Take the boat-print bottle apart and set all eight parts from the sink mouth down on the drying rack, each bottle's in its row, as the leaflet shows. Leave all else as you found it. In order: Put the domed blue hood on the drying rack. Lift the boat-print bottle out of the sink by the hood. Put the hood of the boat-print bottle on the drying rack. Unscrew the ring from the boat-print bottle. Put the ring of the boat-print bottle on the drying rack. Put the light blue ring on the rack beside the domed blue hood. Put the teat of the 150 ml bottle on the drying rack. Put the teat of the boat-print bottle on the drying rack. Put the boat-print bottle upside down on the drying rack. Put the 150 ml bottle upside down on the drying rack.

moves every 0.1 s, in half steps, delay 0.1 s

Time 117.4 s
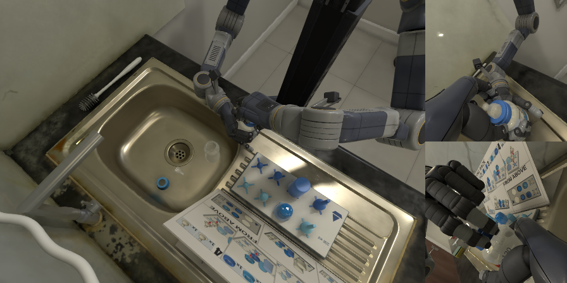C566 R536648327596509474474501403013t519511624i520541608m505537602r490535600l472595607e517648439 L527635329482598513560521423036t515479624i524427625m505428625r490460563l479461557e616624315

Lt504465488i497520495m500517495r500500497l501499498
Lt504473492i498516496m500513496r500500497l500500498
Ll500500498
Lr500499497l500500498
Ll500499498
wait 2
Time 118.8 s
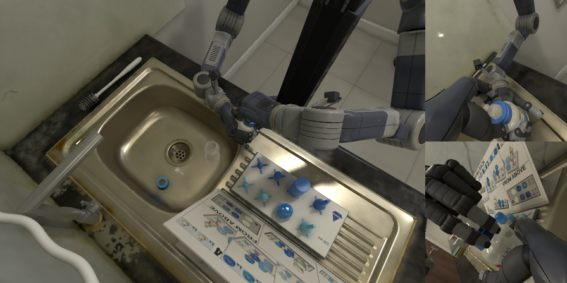C566 R536649327596509474474501404013t519511624i520541608m505537602r490535600l472595607e517648439 L527635329482598513560521423037t514480626i523427627m503429628r490458556l478458551e616624315

L501502501m500508499
Li498508500
Lm500508500
hold
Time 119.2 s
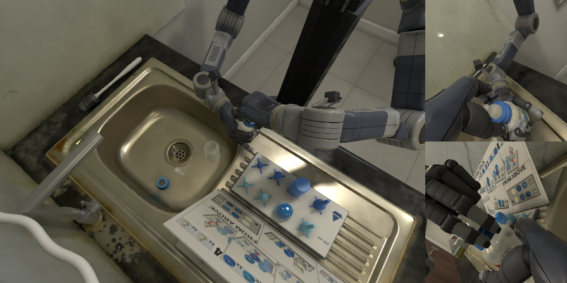C566 R536649327596508474474501403013t519511624i520541608m505537602r490535600l472595607e517648439 L527634329482598513560521423036t513479627i522427628m502429629r490458556l478458551e616624315

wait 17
Lt501488499i499506499m501506499
Lt500496500i500502500m500502500
Lt500501500i500499500m500499500
Lt500502500i499498500m500498500
Lt500503499i499497499m499497499
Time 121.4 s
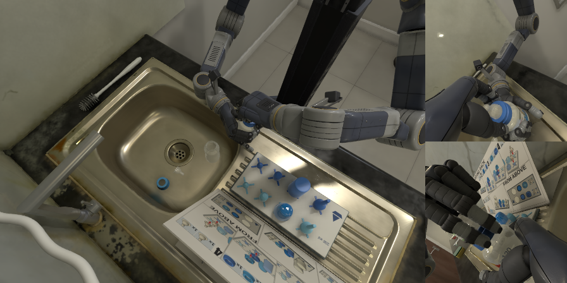C566 R536648327596508474474501403013t519511624i520541608m505537602r490535600l472595607e517648439 L527634329482598513560521423039t513481628i522425628m502428631r490458556l478458551e616624315

Lt500504499i499496499m499496499
Lt502522497i503497497m505493495r500502510l501503509
Lt502513498
Lt501504498
